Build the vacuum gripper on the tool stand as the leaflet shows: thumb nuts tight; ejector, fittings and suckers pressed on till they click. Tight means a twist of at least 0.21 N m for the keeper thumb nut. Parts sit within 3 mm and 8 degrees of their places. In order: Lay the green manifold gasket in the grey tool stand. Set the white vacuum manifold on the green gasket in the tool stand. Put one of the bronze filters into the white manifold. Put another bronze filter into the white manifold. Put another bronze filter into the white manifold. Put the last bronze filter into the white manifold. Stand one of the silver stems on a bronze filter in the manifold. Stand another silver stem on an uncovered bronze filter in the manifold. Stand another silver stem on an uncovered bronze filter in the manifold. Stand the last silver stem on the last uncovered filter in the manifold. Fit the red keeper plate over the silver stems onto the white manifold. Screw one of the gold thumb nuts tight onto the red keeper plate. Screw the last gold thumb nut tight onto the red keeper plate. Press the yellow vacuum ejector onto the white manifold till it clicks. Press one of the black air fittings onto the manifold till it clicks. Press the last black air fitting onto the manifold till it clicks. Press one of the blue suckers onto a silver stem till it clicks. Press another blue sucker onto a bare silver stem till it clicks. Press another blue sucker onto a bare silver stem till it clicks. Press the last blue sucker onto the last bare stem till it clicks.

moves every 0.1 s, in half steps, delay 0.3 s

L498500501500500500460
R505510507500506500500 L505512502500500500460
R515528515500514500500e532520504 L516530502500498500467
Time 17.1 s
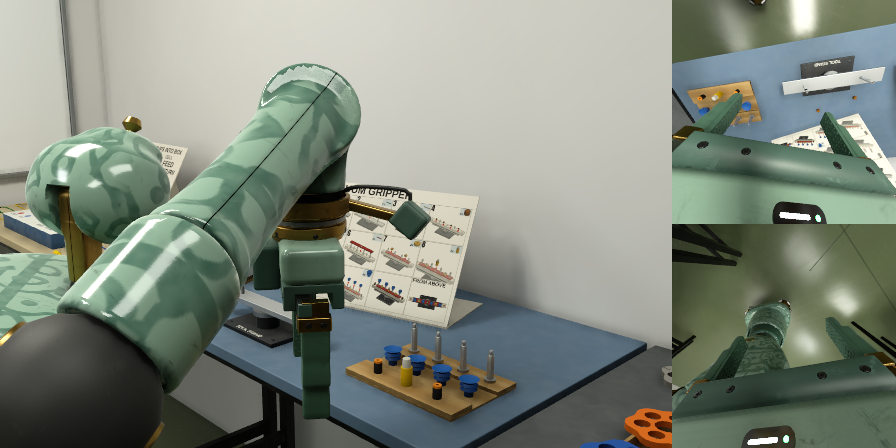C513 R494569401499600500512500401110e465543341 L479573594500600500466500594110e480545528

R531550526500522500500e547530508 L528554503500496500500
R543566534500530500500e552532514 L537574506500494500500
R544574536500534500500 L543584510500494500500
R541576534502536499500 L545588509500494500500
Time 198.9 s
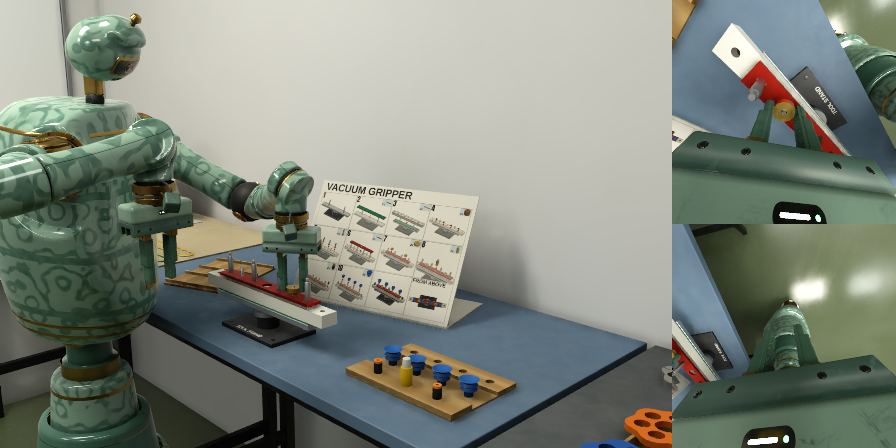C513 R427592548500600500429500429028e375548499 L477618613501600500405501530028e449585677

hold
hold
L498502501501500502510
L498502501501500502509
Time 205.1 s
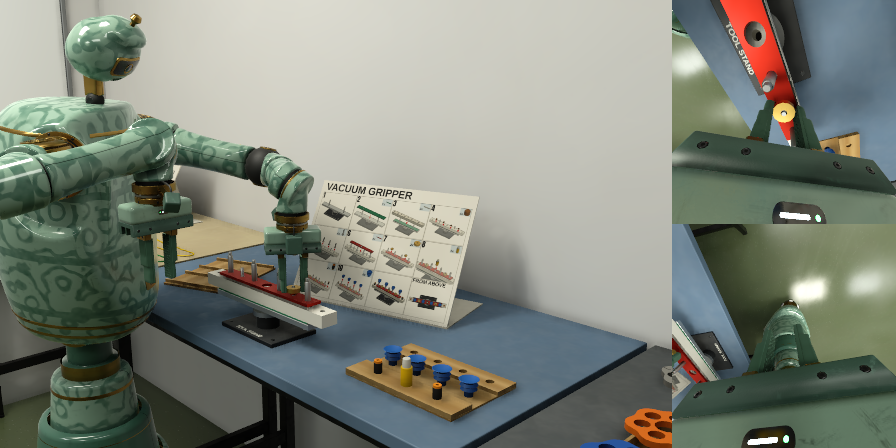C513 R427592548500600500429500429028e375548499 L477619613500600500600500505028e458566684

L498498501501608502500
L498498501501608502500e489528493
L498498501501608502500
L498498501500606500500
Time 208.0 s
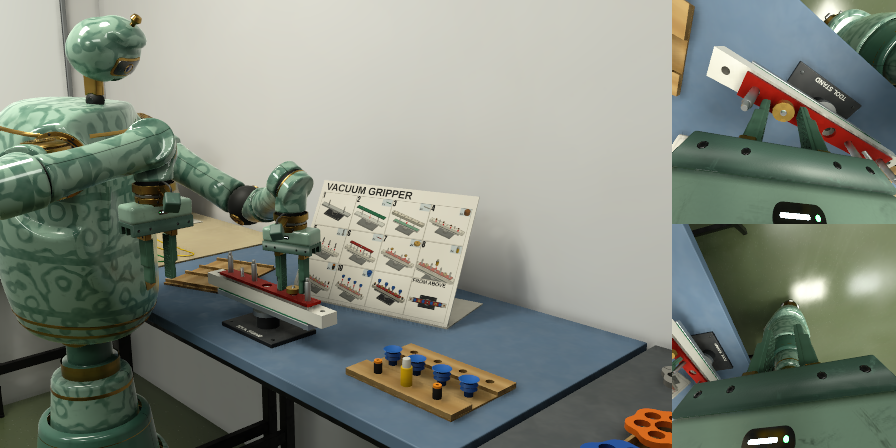C513 R427592548500600500429500429028e375548499 L477618613501600500412501548037e448587676

L500498500500402500500
L500500500500394500500e509484510
L498500501500392500500
L498498501500392500500
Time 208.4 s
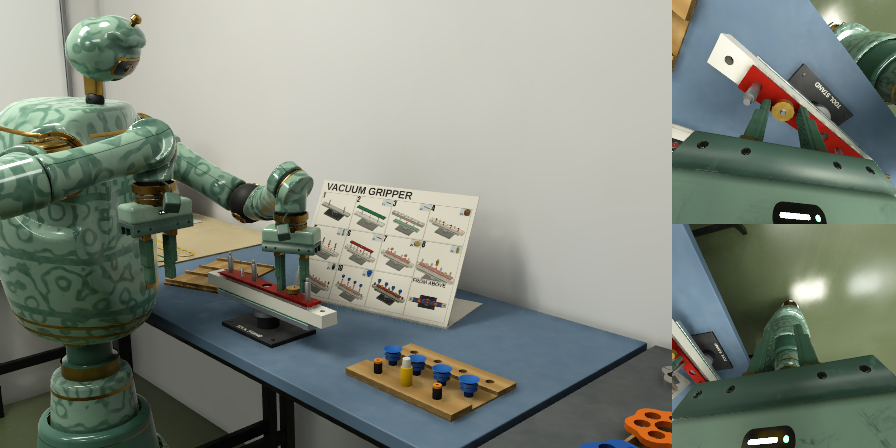C513 R427592548500600500429500429028e375548499 L477618613500600500403500525037e449585677

L501498502499392498500
L501498502499394498500e509484510
L500500500500394500500
L500500500500392500500
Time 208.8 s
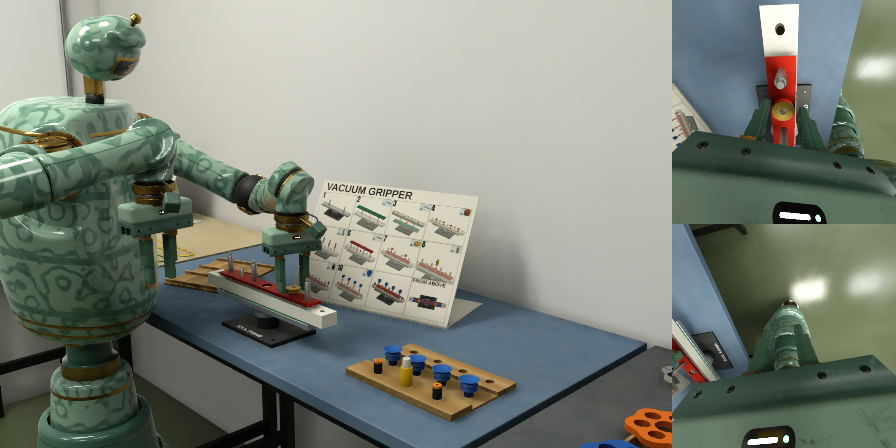C513 R427592548500600500429500429028e375548499 L477618613500600500411500455037e452581679

L498498501500392500500
L498498501500394500500
L500498500500392500500
L500500500500392500500e506484505
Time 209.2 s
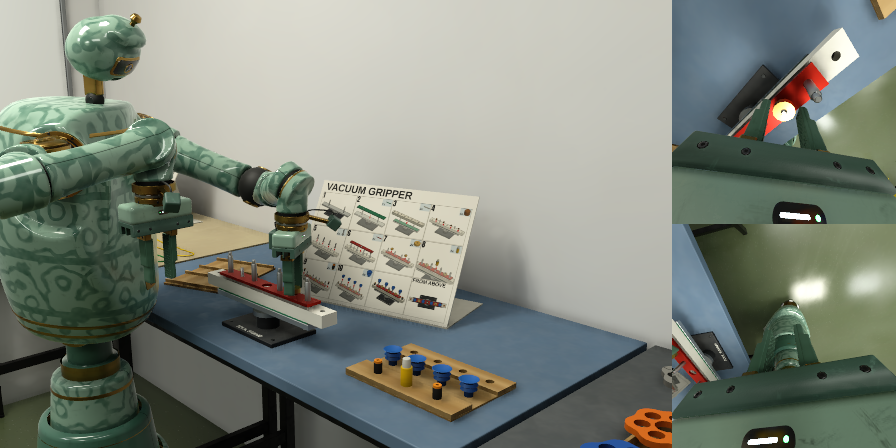C513 R427592548500600500429500429028e375548499 L477618613500600500483500401037e454577681

L498500501502394499500
L498498501502394499500
L500498500500392500500
L500498500500392500500
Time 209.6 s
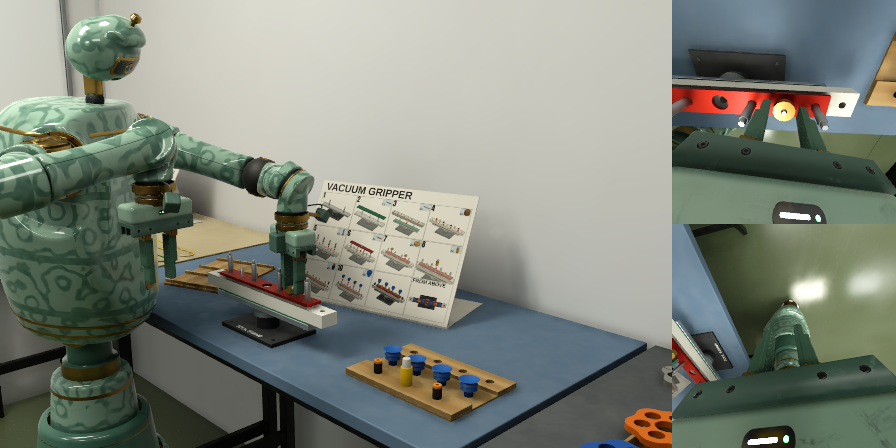C513 R427592548500600500429500429028e375548499 L477618613500600500561500421037e456572683

L499498502500392500500
L499498502500394500500
L500500500500394500500e504482501
L500500500500392500500
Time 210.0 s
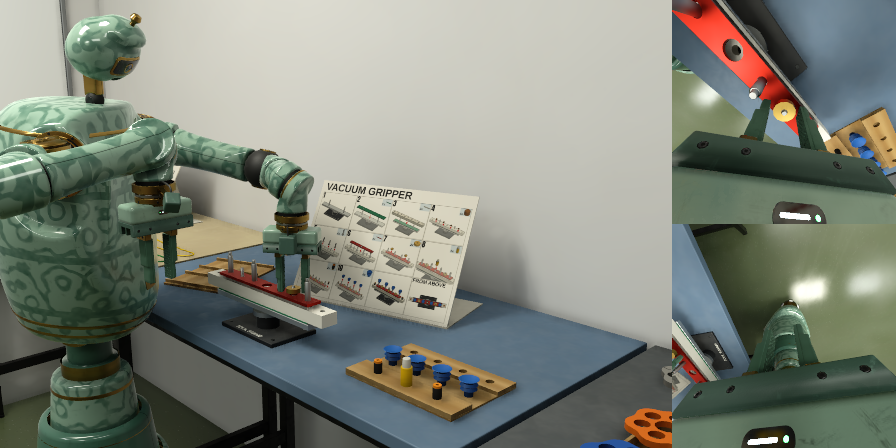C513 R427592548500600500429500429028e375548499 L477618613500600500600500491037e457566683

L500498500500392500500
L498498501502392499500
L498498501500394500500
L500498500499394498500
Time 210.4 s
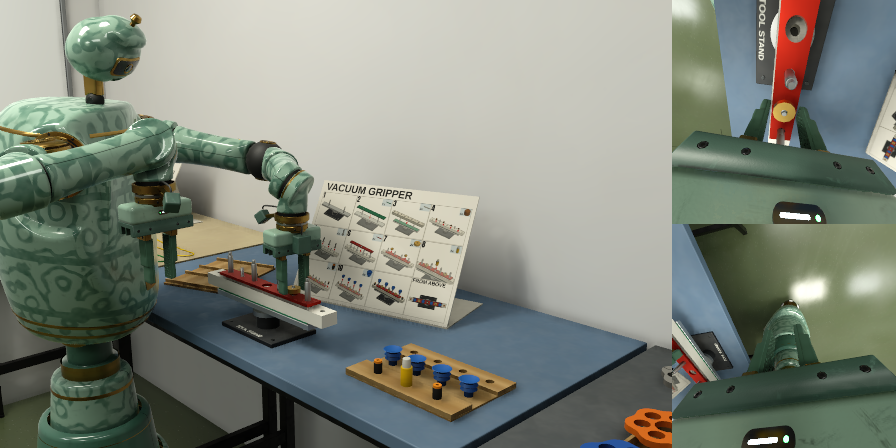C513 R427592548500600500429500429028e375548499 L477619613500600500574500567037e458562684

L500498500500392500500
L498498501500392500500
L498498501500394500500
L498500501500394500500
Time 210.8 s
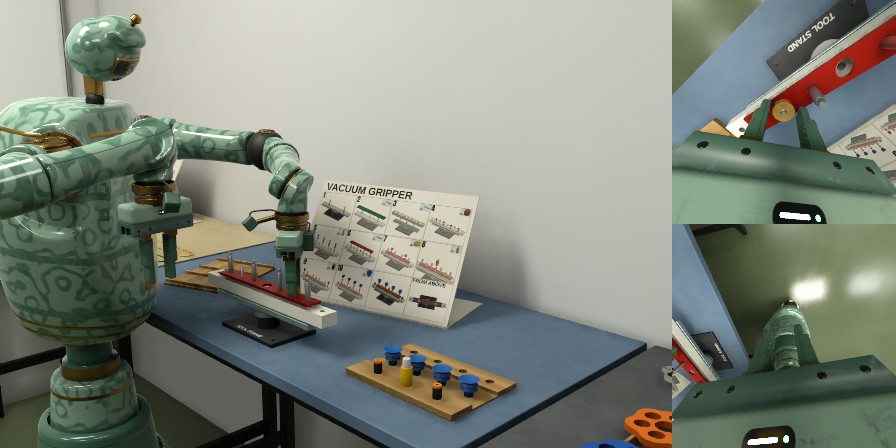C513 R427592548500600500429500429028e375548499 L477618613501600500501500600037e459555684

L500500500500416500500e499486496
L500498500500460500500
hold
hold
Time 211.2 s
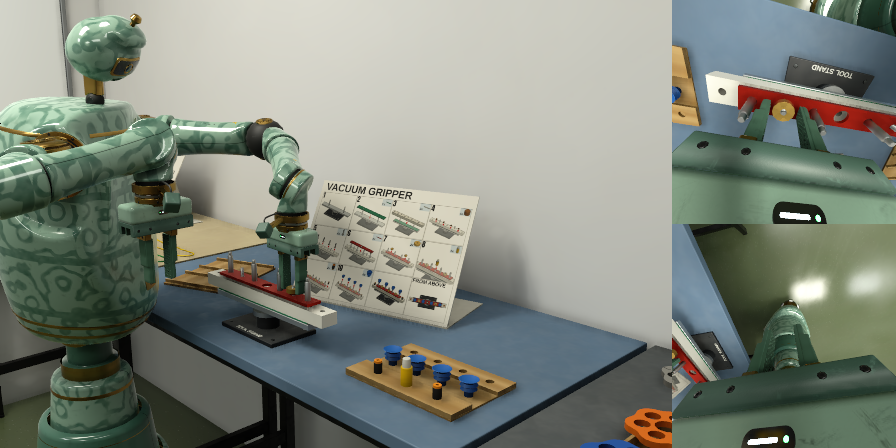C513 R427592548500600500429500429028e375548499 L477619613500600500427500569037e459549682

L500500500500502500463
hold
L498498501500500500500
hold
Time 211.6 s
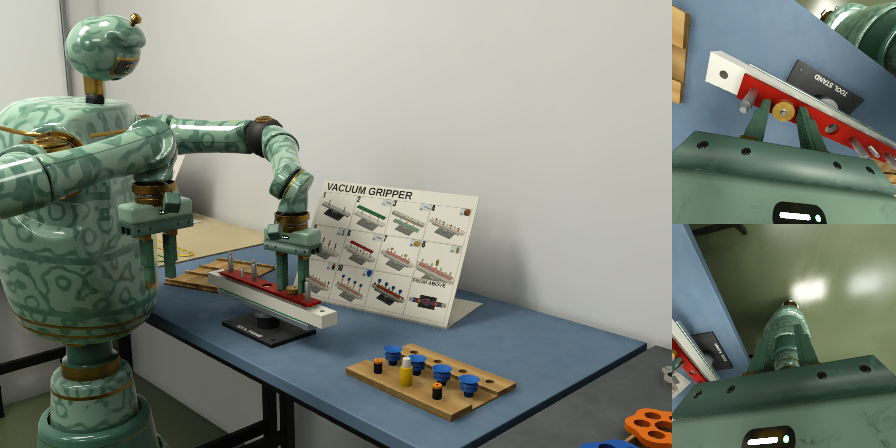C513 R427592548500600500429500429028e375548499 L477618613500600500416500555037e459548682

hold
hold
L498498501500546500500
L498498501500592500500
L500498500498606501500
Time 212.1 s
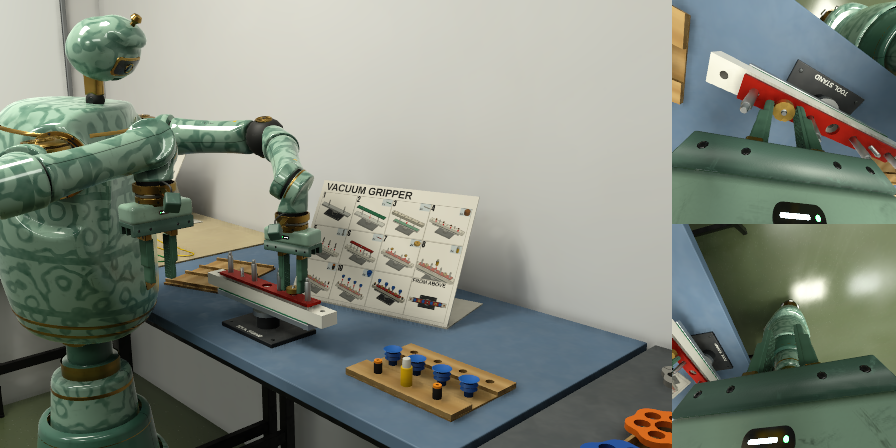C513 R427592548500600500429500429028e375548499 L477619613500600500416500555029e459548682

L500498500498606501500
L500500500498608501500
L500500500498608501500
L500500500498606501500
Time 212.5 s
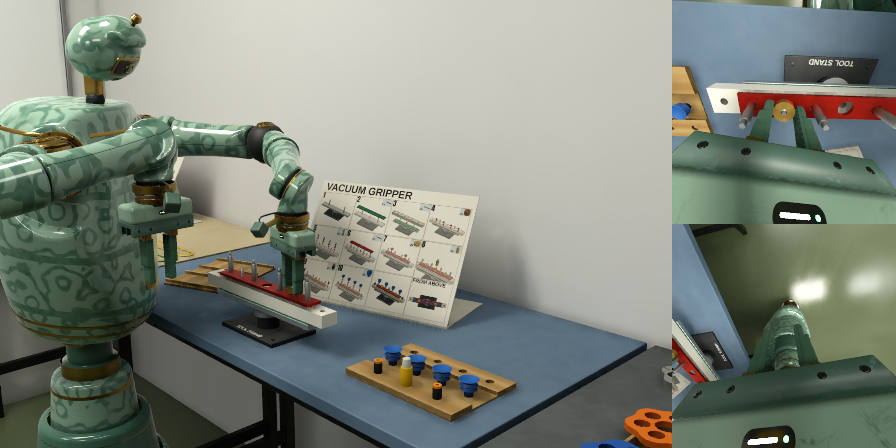C513 R427592548500600500429500429028e375548499 L477619613500600500458500591029e459553683

L500500500498606501500
L499500498498608501500
L498500499498608501500
L498500499498608501500
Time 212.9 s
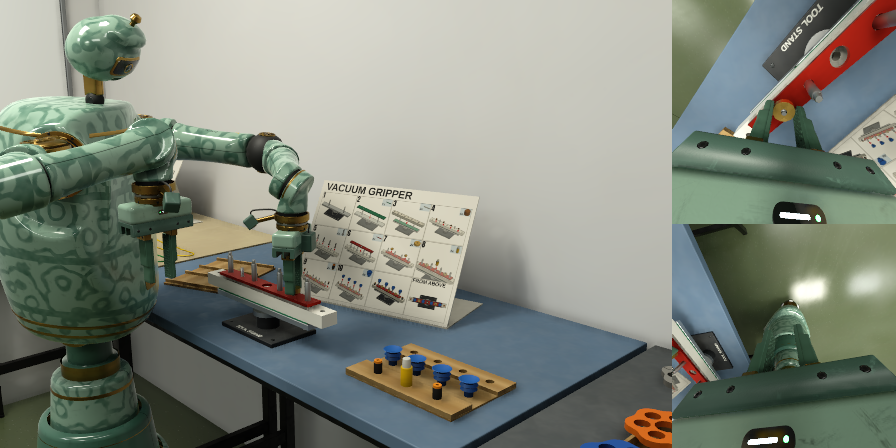C513 R427592548500600500429500429028e375548499 L477619613500600500538500593029e459558684

L498500499501608502500
L498500499501608502500
L498500499499608502500e493532498
L498500499499608502500
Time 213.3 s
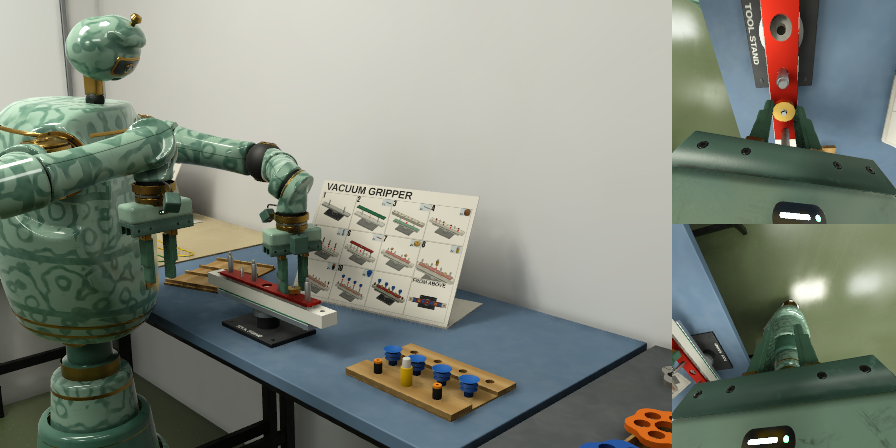C513 R427592548500600500429500429028e375548499 L477619613501600500594499535029e458564684

L498500499499608502500
L498500499500608500500
L496500499500606500500
L496500499501606502500
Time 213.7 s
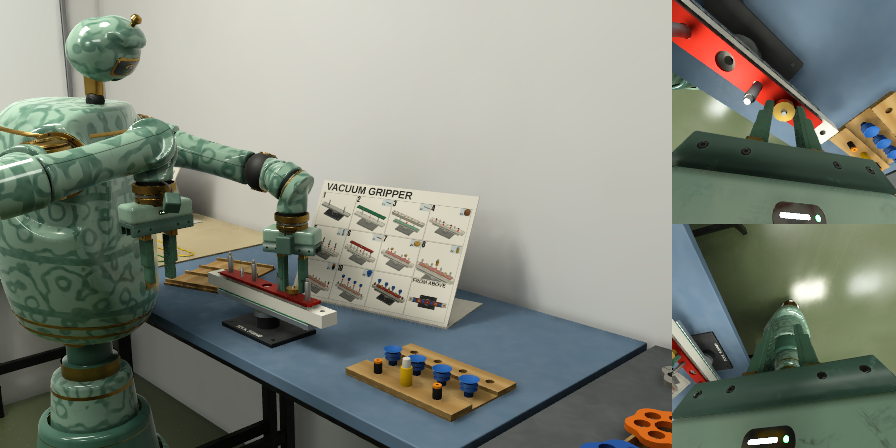C513 R427592548500600500429500429028e375548499 L477618613500600500589500455028e457570683

L496500501499608502500
L496500501499608502500e488526493
L496500501500608500500
L496500501500608500500
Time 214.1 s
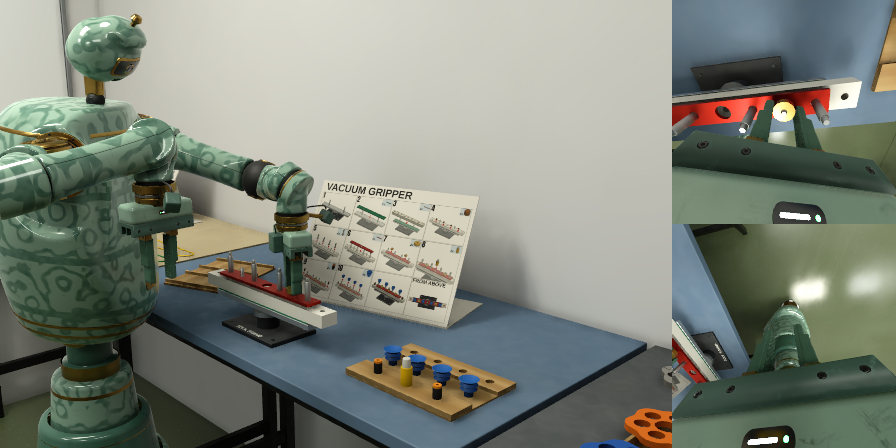C513 R427592548500600500429500429028e375548499 L477619613500600500528500404028e455574682

L496498501501608502500
L496498501501608502500e488524489
L496498501501608502500
L498498501499608502500
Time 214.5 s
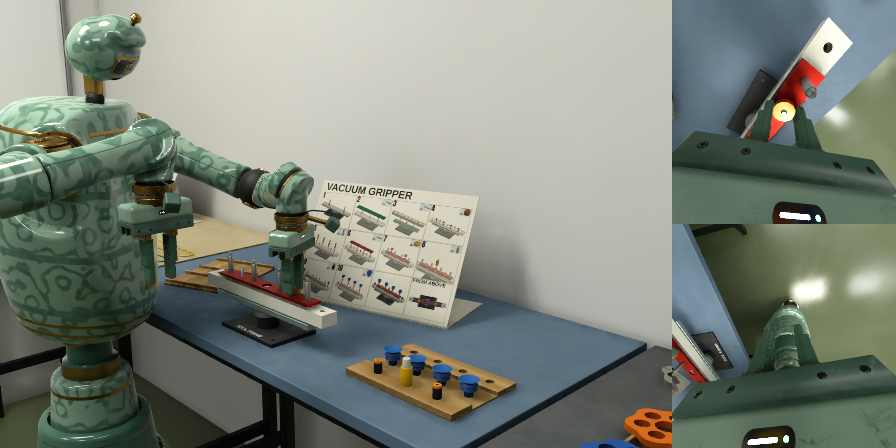C513 R427592548500600500429500429028e374548499 L477619613500600500448500415028e453579681

L498498501499608502500
L498498501501608502500
L499498502501600502500e486518488
L499498502501562502500
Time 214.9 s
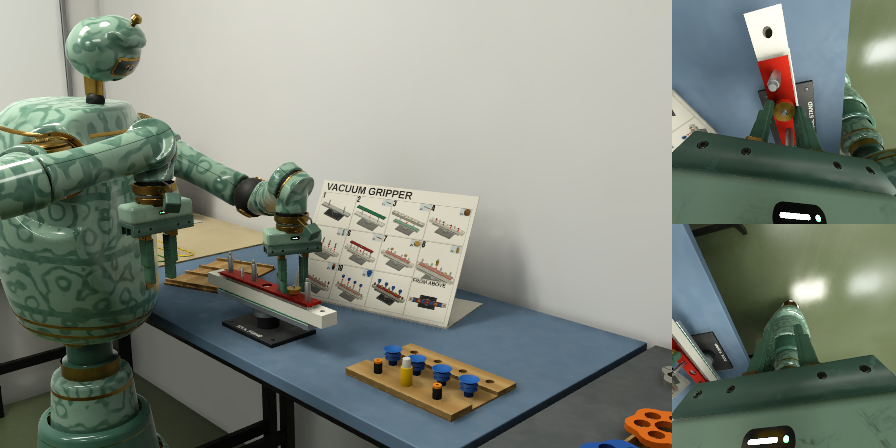C513 R427592548500600500429500429028e375548499 L477619613500600500402500481028e450583678

hold
hold
L498498501500500500500
hold
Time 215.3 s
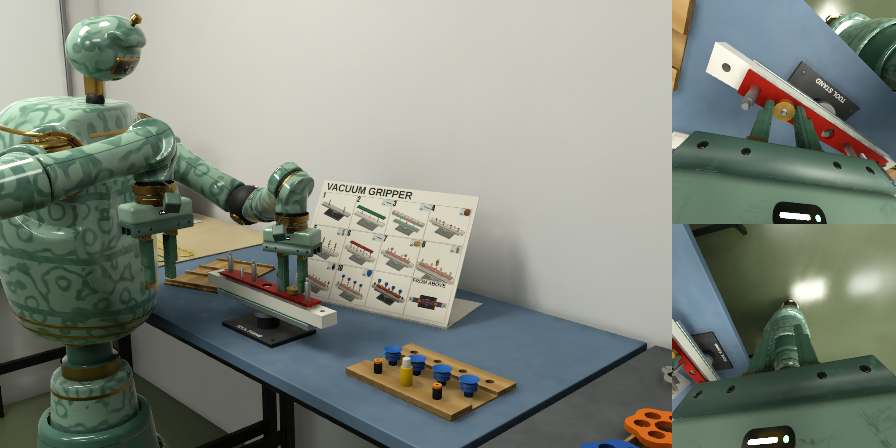C513 R427592548500600500429500429028e375548499 L477619613500600500411500546028e448587676

hold
L498498501500500500510
L498496501500492500508
L498496501500454500500
L500498500500414500500
L501500502500396500500
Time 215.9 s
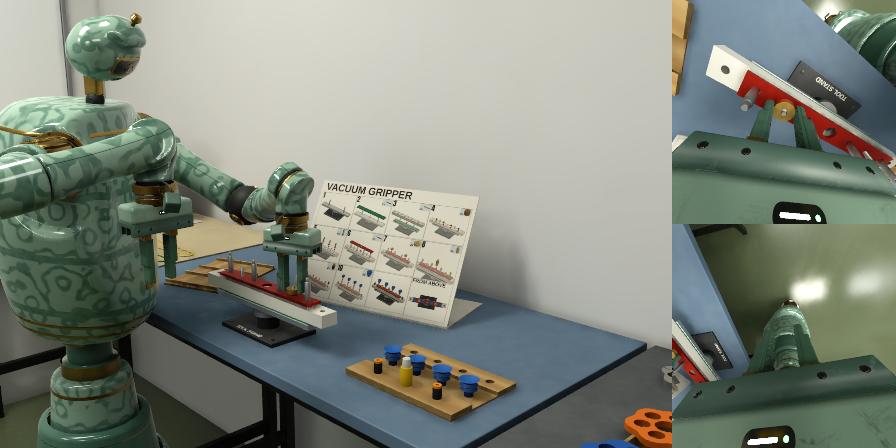C513 R427592548500600500429500429028e375548499 L477619613500600500412500548030e448587676

L499500502500392500500e512484511
L498500501500392500500
L500498500500392500500
L500498500500392500500
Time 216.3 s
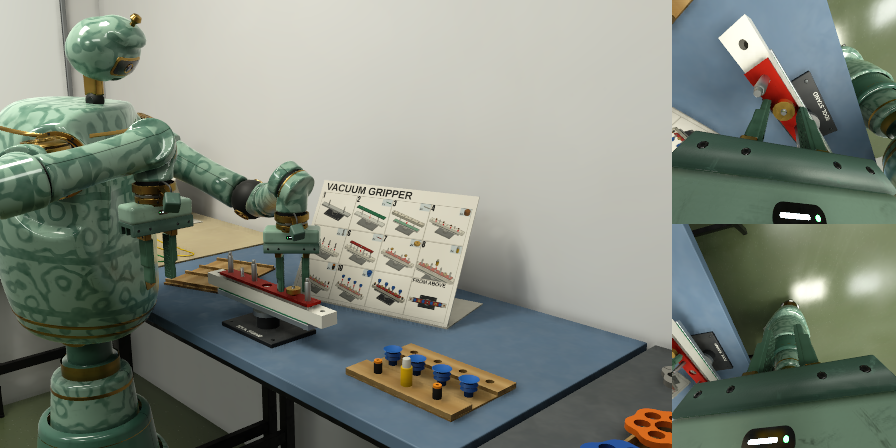C513 R427592548500600500429500429028e375548499 L477618613500600500400500494036e450583678

L498500501499394498500
L498500501501394498500e508484506
L500498500500392500500
L500498500500392500500
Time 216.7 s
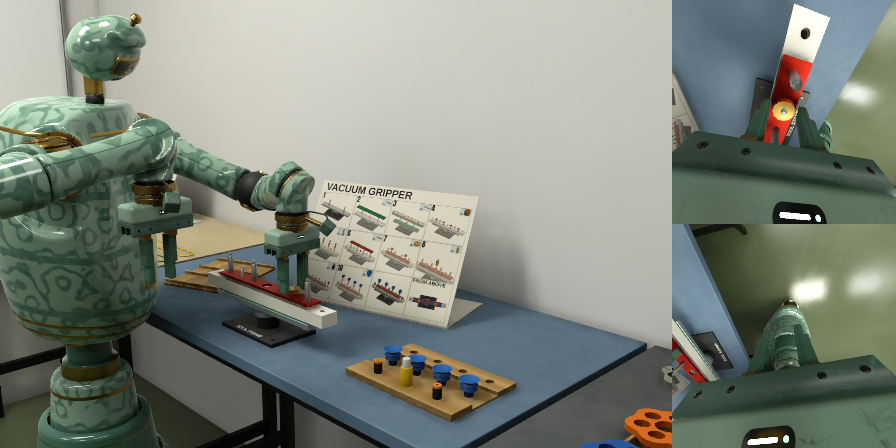C513 R427592548500600500429500429028e375548499 L477618613500600500437500423036e453579680

L501498502500392500500
L498498501500394500500
L498498501500394500500
L500500500500392500500e505484503
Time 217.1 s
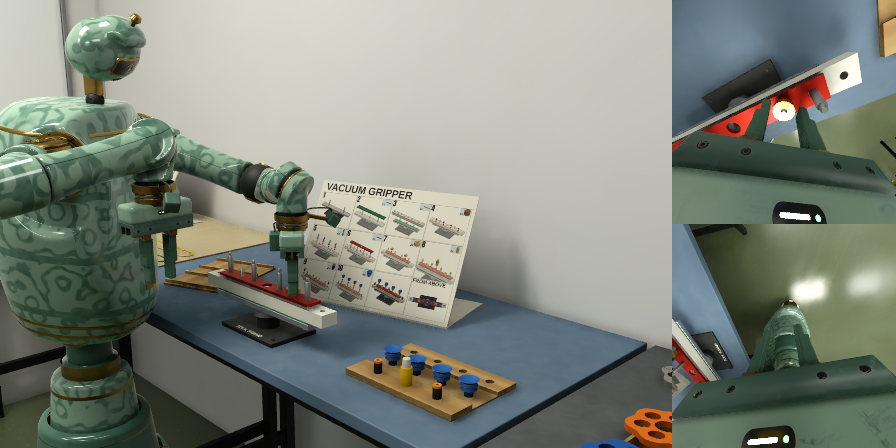C513 R427592548500600500429500429028e375548499 L477618613500600500514500401036e455575682

L500500500500392500500
L498498501500394500500
L498498501500394500500
L500498500500392500500
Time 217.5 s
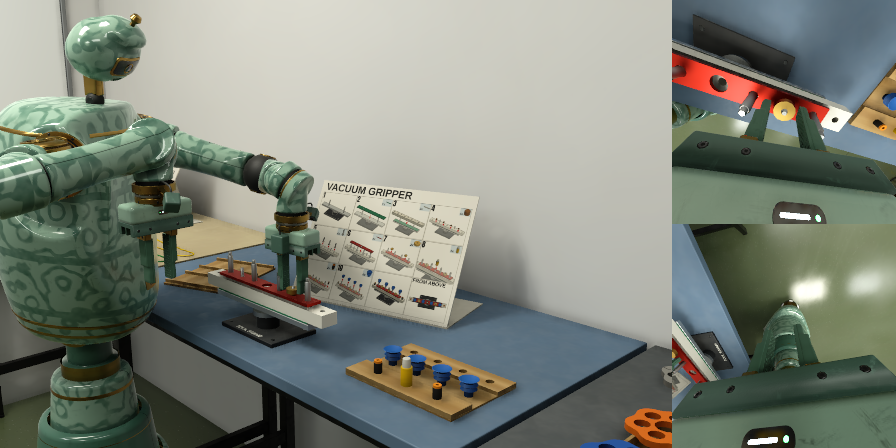C513 R427592548500600500429500429028e375548499 L477618613500600500582500443036e456570683

L501498502502392499500
L501498502500394500500
L498500501500394500500
L498500501500394500500
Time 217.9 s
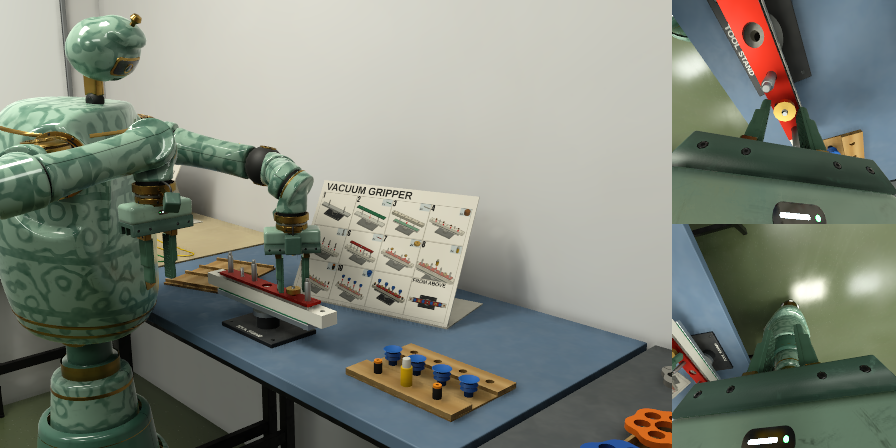C513 R427592548500600500429500429028e375548499 L477619613500600500599500512036e458565684

L500498500500392500500e502482499
L500498500500392500500
L498500501500394500500
L498498501500392500500
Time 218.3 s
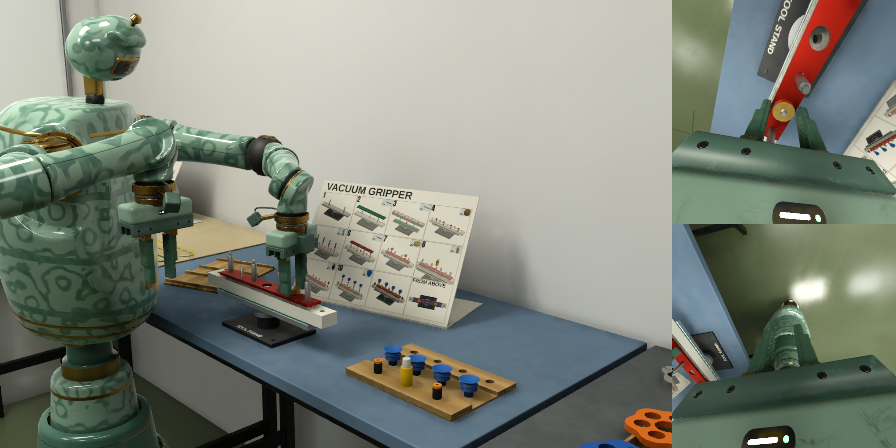C513 R427592548500600500429500429028e375548499 L477619613500600500550500586036e459559684

L498498501500392500500
L500498500500394500500
L500498500500402500500
L500498500500438500500
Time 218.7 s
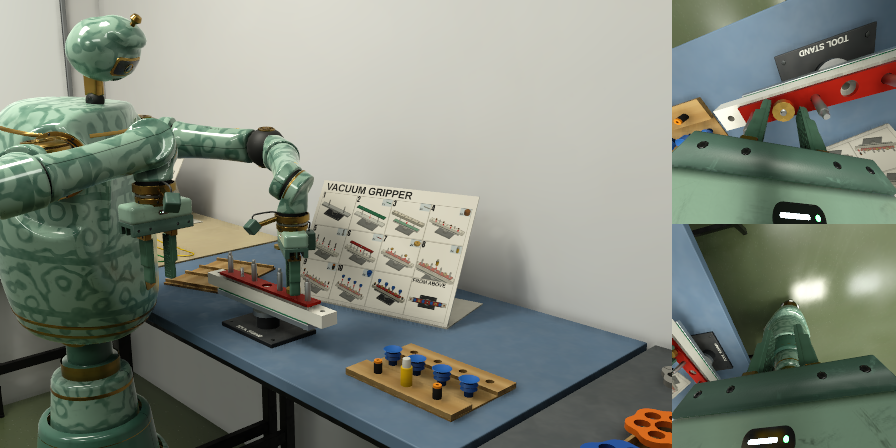C513 R427592548500600500429500429028e375548499 L477619613500600500470500595036e459554683

hold
L498498501500498500500
L498500501500500500463
hold
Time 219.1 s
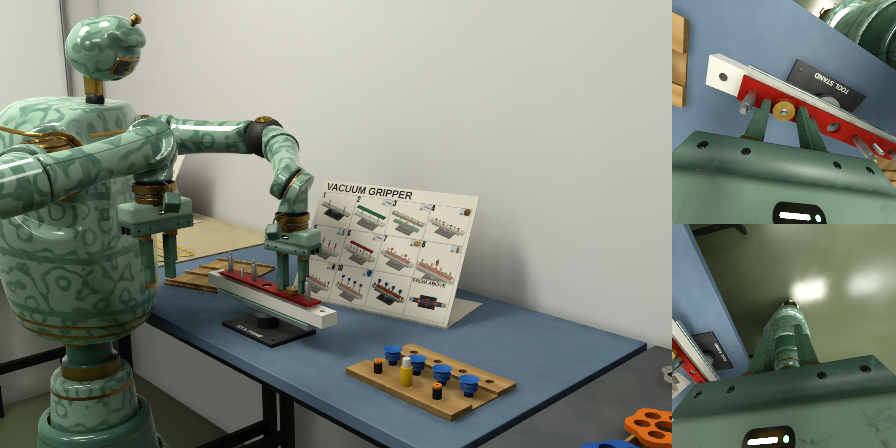C513 R427592548500600500429500429028e375548499 L477619613500600500417500556036e459548682

hold
hold
hold
hold
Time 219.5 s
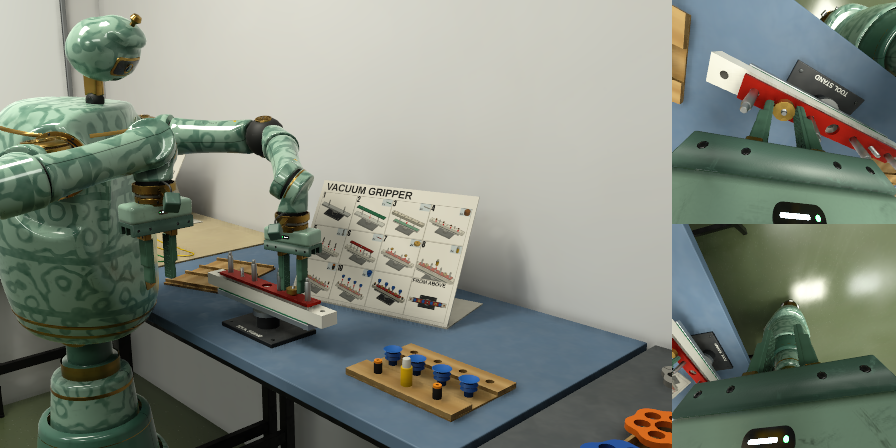C513 R427592548500600500429500429028e375548499 L477619613500600500416500555029e459548682

L500500500500546500500
L500500500500592500500
L500500500500608500500
L500500500500608500500
L500500500498608501500
L500500500498608501500
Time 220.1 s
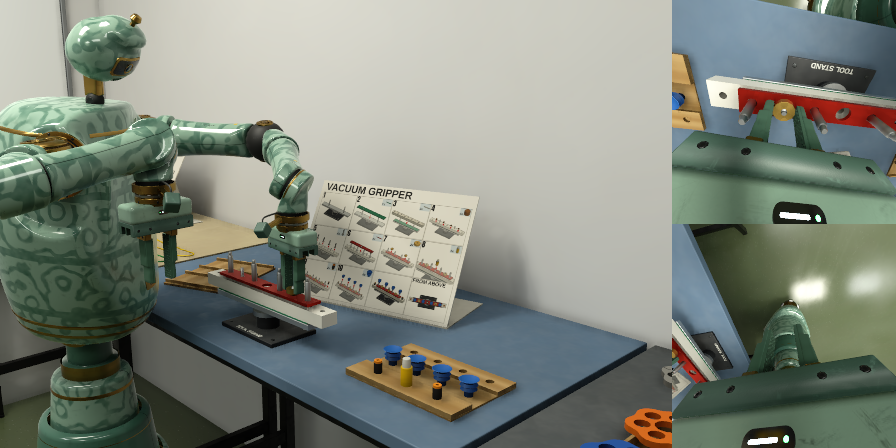C513 R427592548500600500429500429028e375548499 L477619613500600500448500585029e459551683

L500500500500608500500
L500500500498606501500
L499500498498606501500
L499500498500608500500
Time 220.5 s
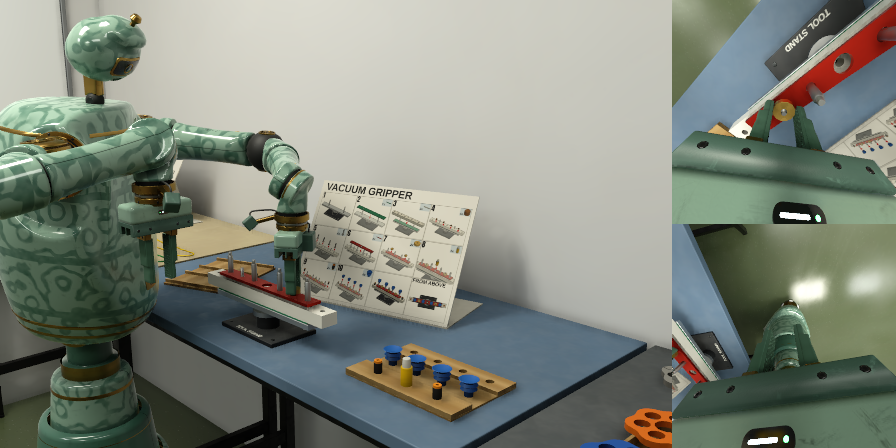C513 R427592548500600500429500429028e375548499 L477618613500600500528500596029e459557683

L499500498500608500500
L499498498499608502500
L498498499499608502500e493530498
L498498499498608501500
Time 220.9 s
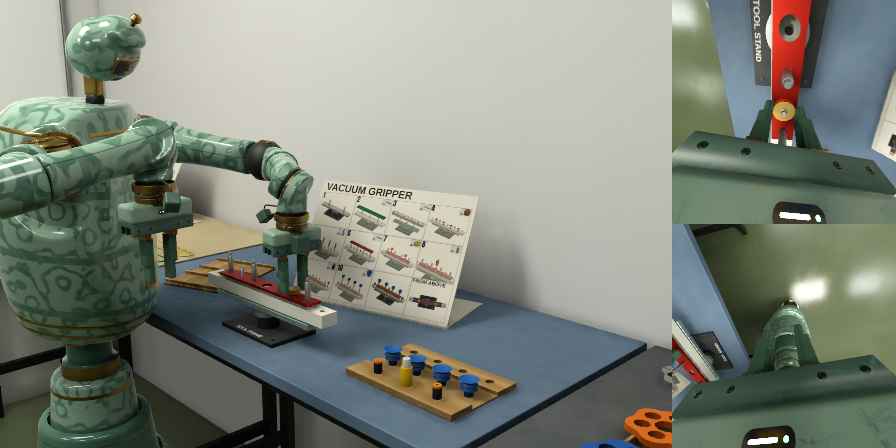C513 R427592548500600500429500429028e375548499 L477618613500600500584499554029e458562684

L498498499498606501500
L498498499500608500500
L498498499500608500500
L496498499501608502500
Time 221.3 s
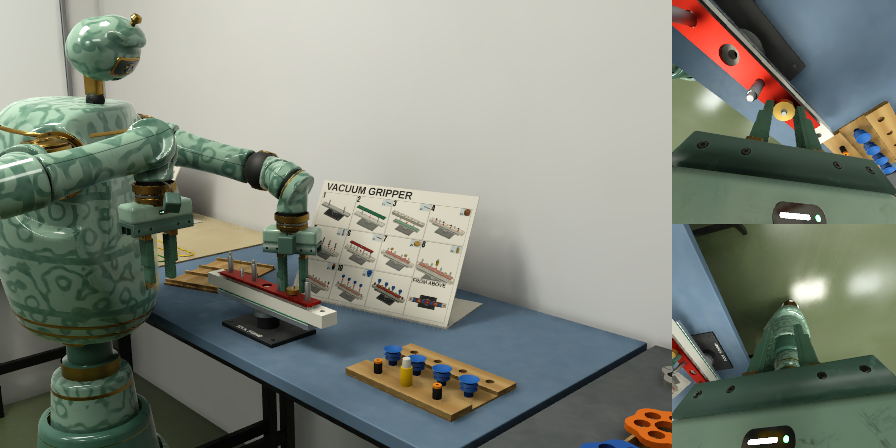C513 R427592548500600500429500429028e375548499 L477618613500600500593500464029e457568683

L496498501501608502500
L496498501499608502500e489528493
L496498501501608502500
L496498501500608500500
